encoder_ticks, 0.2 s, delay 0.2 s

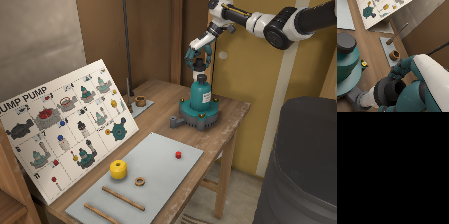R joints 40 49 46 70 -83 -69, 476 -580 987, 1 0 -100, 80 60 0, 51, tips 15 11 124, 24 77 125, 7 77 126, -10 42 56, -22 41 51. Torso joints 462. Base. Camera 175 446 1410, 34 -78 -52, -92 -40 0
2505,2605,2576,2843,1108,1265,51,15,11,124,24,77,125,7,77,126,-10,42,56,-22,41,51,462,0,0,2048

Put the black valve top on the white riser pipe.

2473,2612,2614,2847,1132,1321,36,15,28,123,23,69,124,7,67,123,-11,42,57,-21,41,52,462,0,0,2048
